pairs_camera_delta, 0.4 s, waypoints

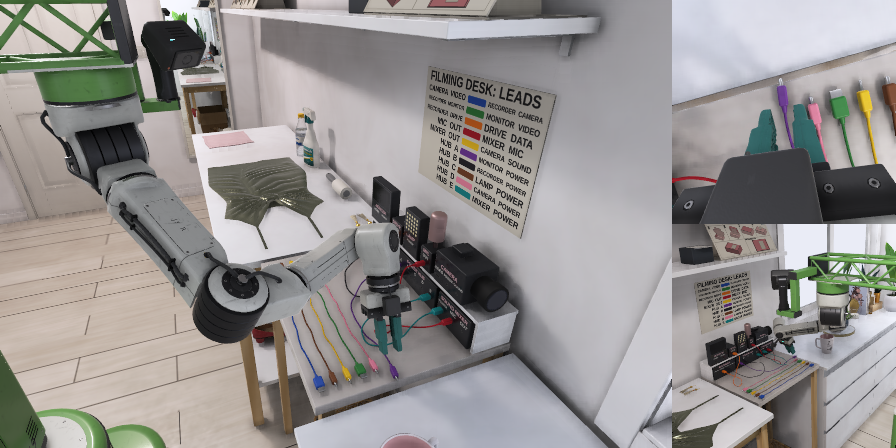R 115 257 849, 12 99 8, -96 13 -23, 21. Base. Camera 1492, -1 -88 -48

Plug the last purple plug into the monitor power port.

position x=+7 y=+44 z=+2 rotation rx=+0.0 ry=+2.0 rz=+0.5 | base forward=+0 left=+0 turn_left=+0.0
